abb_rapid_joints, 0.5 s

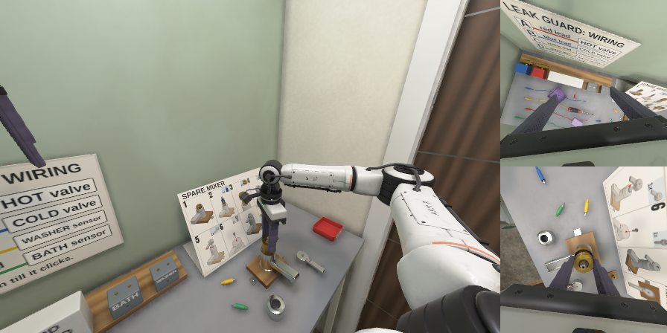R joints 109 78 -110 104 -87 88 -36, 409 -432 120, 0 0 -100, 88 -48 0, 45. L joints 123 7 -80 48 97 -106 65, 567 63 459, 31 -8 -95, 33 -93 18, 128. Torso joints 394. Base. Camera 136 -67 555, 66 -67 -33, -71 -70 0
T_ROB_R: MoveAbsJ [109.4,78.0,-110.4,104.0,-86.6,88.0,-36.3], vmax, fine, tool0;
T_ROB_R: g_MoveTo 45.4;
T_ROB_L: MoveAbsJ [123.3,7.3,-79.8,47.7,97.1,-106.0,65.2], vmax, fine, tool0;
T_ROB_L: g_MoveTo 128.0;
Set_torso [394.1];
Set_base [0.0,0.0,0.0];

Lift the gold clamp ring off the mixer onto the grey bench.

T_ROB_R: MoveAbsJ [113.4,77.4,-105.9,102.9,-83.5,95.7,-37.4], vmax, fine, tool0;
T_ROB_R: g_MoveTo 34.2;
T_ROB_L: MoveAbsJ [123.3,7.3,-79.8,47.8,97.1,-105.9,65.2], vmax, fine, tool0;
